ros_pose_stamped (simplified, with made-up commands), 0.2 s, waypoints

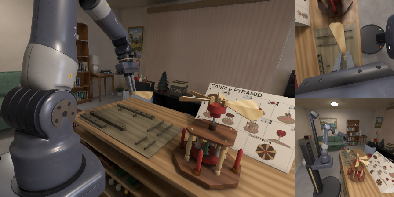R 438 78 1120, 5 -30 -95, -99 -17 0, 11. Base. Camera -52 -377 1287, 77 57 -30, 61 -79 7
pose: {position: {x: 0.4381, y: 0.0778, z: 1.1201}, orientation: {x: 0.756, y: -0.637, z: 0.116, w: 0.098}}
gripper: {position: 0.0113}
base: {forward: 0.0000, left: 0.0000, turn_left: 0.000}

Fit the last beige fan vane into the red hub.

pose: {position: {x: 0.4353, y: 0.0462, z: 1.1328}, orientation: {x: 0.704, y: -0.694, z: 0.107, w: 0.107}}
gripper: {position: 0.0093}
base: {forward: 0.0001, left: 0.0002, turn_left: 0.000}
